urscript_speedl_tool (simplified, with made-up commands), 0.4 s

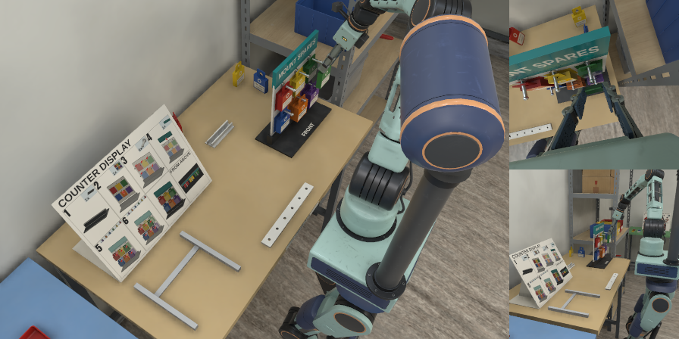R 239 945 1178, -31 93 21, 56 0 83, 39. Base. Camera 2018, 0 79 62, 100 0 0

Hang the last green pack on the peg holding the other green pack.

speedl(in_tool([0.057, 0.000, 0.028, -0.01, 0.01, -0.01]), a=5)
rq_move(197)
set_base([0.000, 0.000, 0.000])
